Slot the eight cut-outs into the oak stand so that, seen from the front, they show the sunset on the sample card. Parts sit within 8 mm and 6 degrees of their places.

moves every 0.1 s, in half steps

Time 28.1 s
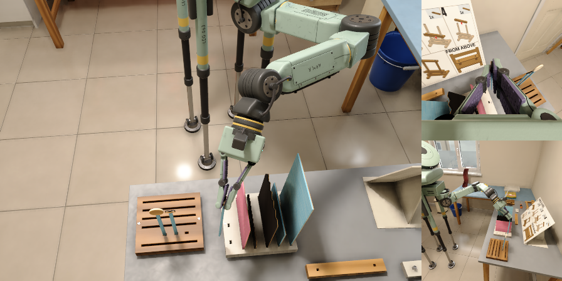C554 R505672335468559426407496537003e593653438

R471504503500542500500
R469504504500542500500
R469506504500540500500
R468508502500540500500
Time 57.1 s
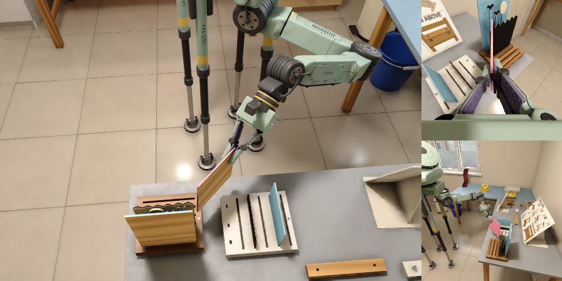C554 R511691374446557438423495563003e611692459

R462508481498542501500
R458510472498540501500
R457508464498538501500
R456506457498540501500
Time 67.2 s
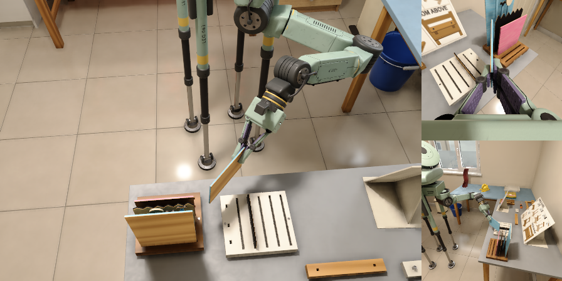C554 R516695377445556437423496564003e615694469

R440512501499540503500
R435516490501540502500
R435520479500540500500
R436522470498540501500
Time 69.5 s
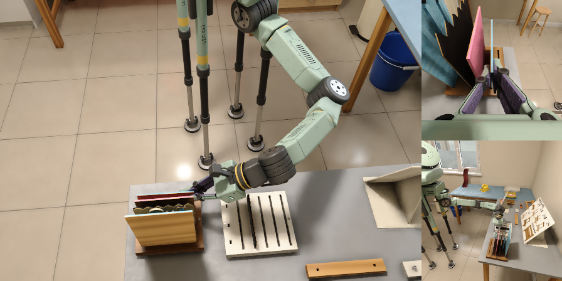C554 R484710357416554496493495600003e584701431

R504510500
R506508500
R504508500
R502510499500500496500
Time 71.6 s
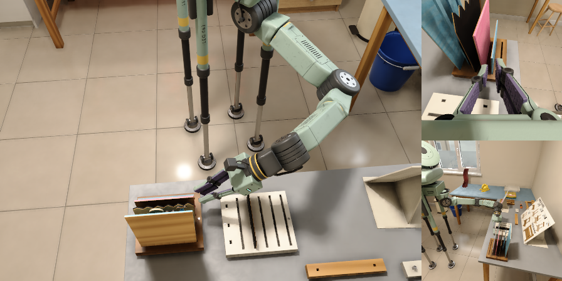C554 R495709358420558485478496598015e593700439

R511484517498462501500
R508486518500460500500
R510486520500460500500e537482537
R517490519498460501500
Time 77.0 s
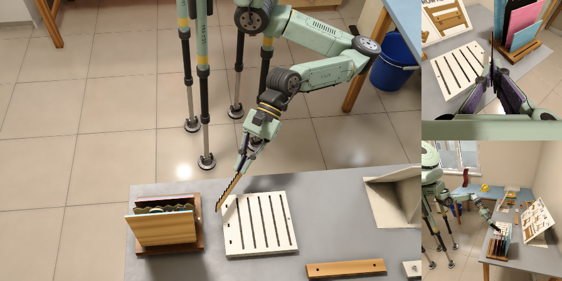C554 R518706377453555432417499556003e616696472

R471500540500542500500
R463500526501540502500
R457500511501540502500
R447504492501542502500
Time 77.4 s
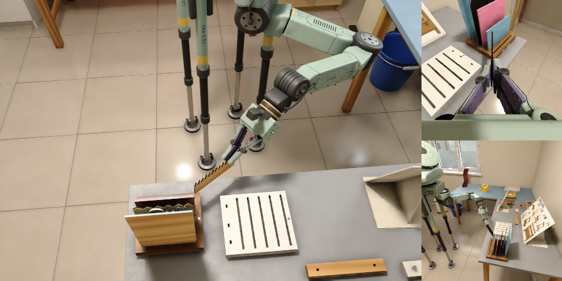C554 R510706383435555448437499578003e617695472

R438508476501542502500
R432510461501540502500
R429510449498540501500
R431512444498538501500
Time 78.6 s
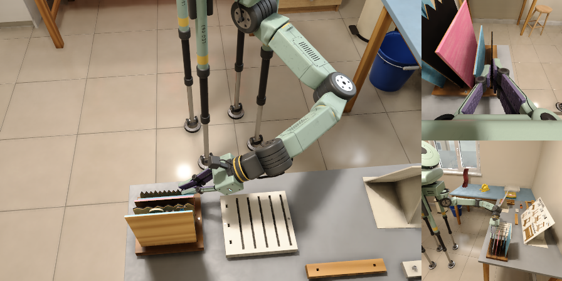C554 R483713363416554495492498600003e589701435

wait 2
R500504500
R500508500
R502510499
R502510499
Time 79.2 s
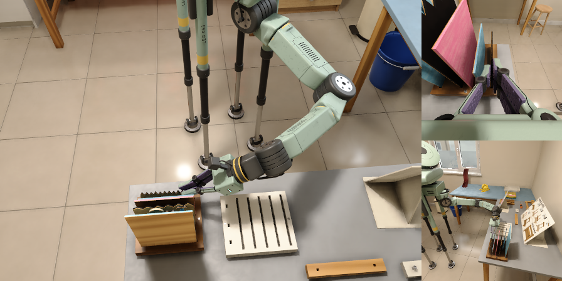C554 R483714363416554495492498600003e589702436

R503510501
R503508501502502499500
R503508501501502497500
R500512500501500493500
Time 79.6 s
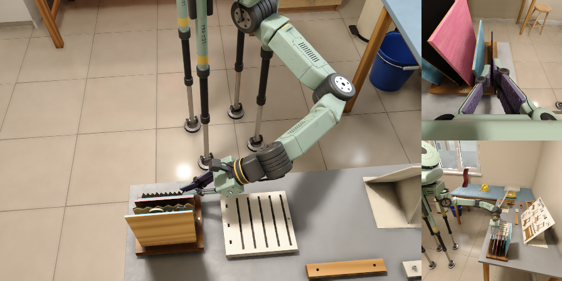C554 R484716363416554496493497600003e589702436

R500514500501500493500
R499514498500500496500
R497512499500500496500
hold
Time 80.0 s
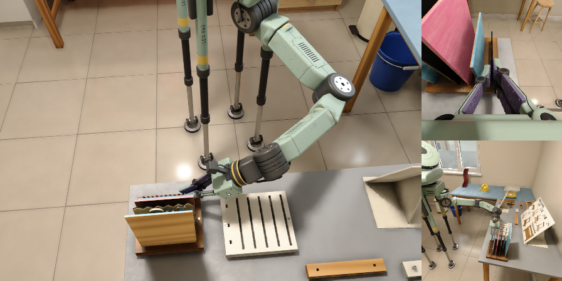C554 R483718363418557496493497600003e589701435

R500504500
hold
hold
R500500500500500500500
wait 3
R500500500500500500514
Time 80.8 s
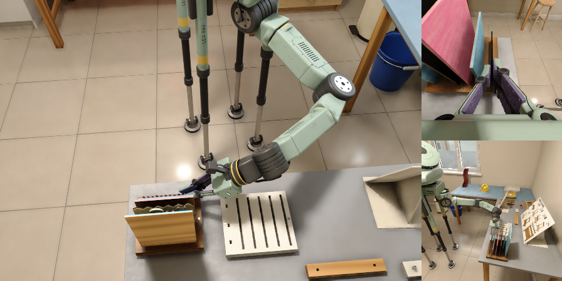C554 R483718363418558496493497600003e589701435

R500500500500500500509
hold
hold
R504498498
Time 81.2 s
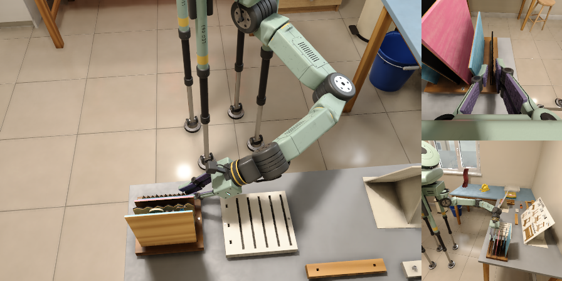C554 R483719363418558496493497600015e589701435

R513492499
R524480501
R532464504500496500500
R534452508500492500500
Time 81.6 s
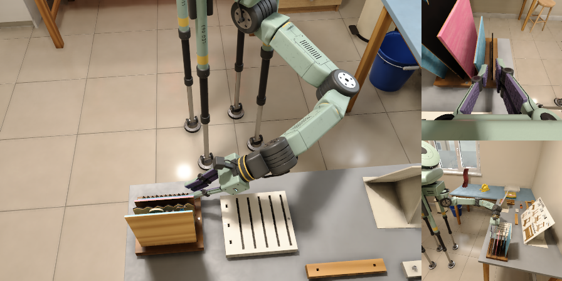C554 R488713363418558494491497600015e591699436

R536448518498482501500
R535446527497472499500
R533448538498466501500
R530454546498468501500
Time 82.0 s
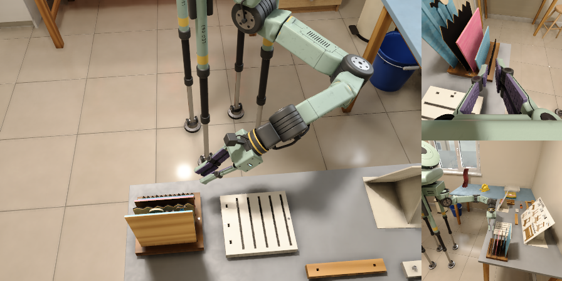C554 R496702370422557477471499596015e602693445

R525464546498472501500
R519470542500478500500
R515478535500484500500
R511486526500488500500
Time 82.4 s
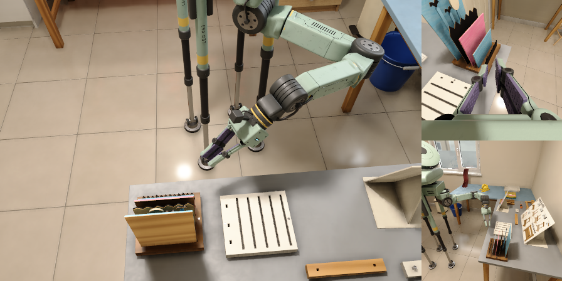C554 R499697377426557465457500590015e610687456

R505494513
R502498504
hold
hold
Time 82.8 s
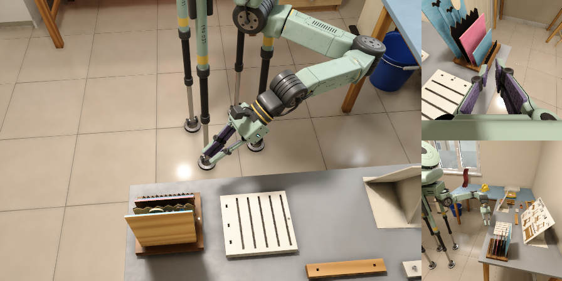C554 R500696379427557463455500589015e611685458

hold
hold
hold
hold
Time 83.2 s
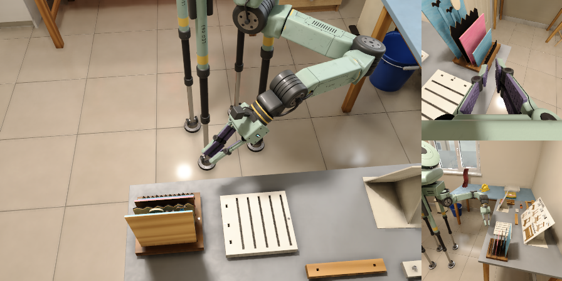C554 R500696379427557463455500589015e611686458

done
